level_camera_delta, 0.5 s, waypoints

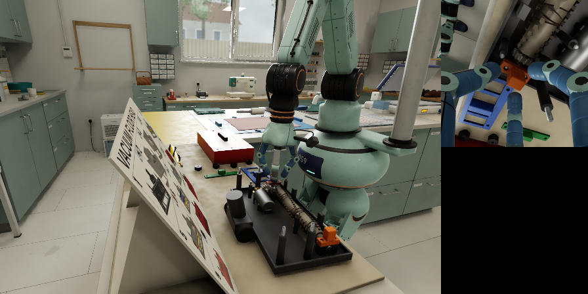R 158 278 584, 0 100 0, -97 0 -23, 34, tips 0 -25 147, 22 12 147, -22 13 147. Base. Camera 353, 1 33 94, 100 -2 0

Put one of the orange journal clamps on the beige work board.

R500504500500500500490t500505500i495497500m505497500 B500500500
